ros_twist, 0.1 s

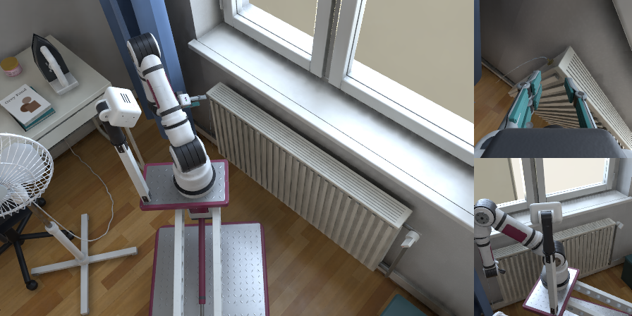R 804 1 692, 57 -61 -54, -19 -74 64, 43. Camera -540 -238 2184, 56 4 -83, -2 -100 -6

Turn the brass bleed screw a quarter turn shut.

twist: {linear: {x: 0.068, y: 0.086, z: -0.032}, angular: {x: -0.09, y: -0.43, z: 0.04}}
gripper: {position: 0.040}
